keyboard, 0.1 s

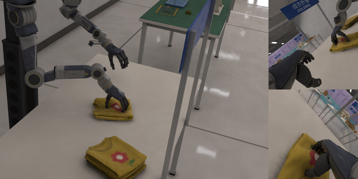R 14 1029 1576, -2 100 -1, 100 2 0, 74, tips 15 1 124, 21 89 125, 4 90 125, -12 85 122, -28 86 109. L 7 939 1869, 33 88 -33, -64 47 61, 70, tips 15 -4 124, 21 -90 126, 4 -89 125, -12 -89 122, -28 -90 109. Base. Camera 1051, 5 50 86, 99 -11 0

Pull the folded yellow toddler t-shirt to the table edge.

R> d1 e1 x1 thumb 0 -1 0 ring 0 1 0 little 0 1 0 L> x1
